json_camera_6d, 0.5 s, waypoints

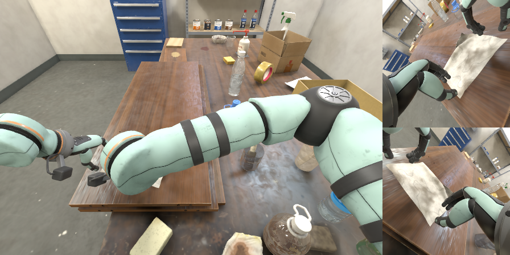R -97 112 438, 0 73 68, 0 -68 73, 28, tips 13 19 105, 17 59 106, 3 60 105. L -245 93 458, 0 73 68, -39 63 -67, 28, tips 13 -19 104, 18 -60 106, 4 -59 105. Camera 481, 1 -73 -69
{"right": {"position": [-0.097, 0.112, 0.438], "rotation": [-1.000, -0.001, -0.006, -0.004, -0.682, 0.731], "gripper": 0.028, "thumb": [0.013, 0.019, 0.105], "index": [0.017, 0.059, 0.106], "middle": [0.003, 0.060, 0.105]}, "left": {"position": [-0.245, 0.093, 0.458], "rotation": [0.922, 0.268, -0.279, -0.387, 0.630, -0.673], "gripper": 0.028, "thumb": [0.013, -0.019, 0.104], "index": [0.018, -0.060, 0.106], "middle": [0.004, -0.059, 0.105]}}

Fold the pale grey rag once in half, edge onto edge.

{"right": {"position": [-0.100, 0.141, 0.463], "rotation": [-1.000, 0.000, -0.007, -0.006, -0.683, 0.731], "gripper": 0.028, "thumb": [0.013, 0.019, 0.105], "index": [0.018, 0.060, 0.106], "middle": [0.003, 0.061, 0.105]}, "left": {"position": [-0.248, 0.120, 0.484], "rotation": [0.922, 0.269, -0.280, -0.388, 0.629, -0.673], "gripper": 0.028, "thumb": [0.013, -0.019, 0.104], "index": [0.018, -0.060, 0.106], "middle": [0.004, -0.059, 0.105]}}
